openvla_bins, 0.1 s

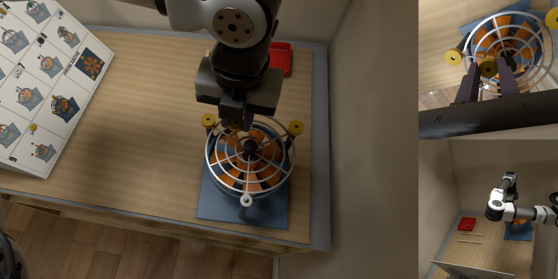R 46 -31 440, 6 44 90, 96 21 -17, 26. Base. Camera 605, -6 -44 -90

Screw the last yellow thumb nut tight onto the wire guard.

129 147 120 127 119 107 0 128 128 128
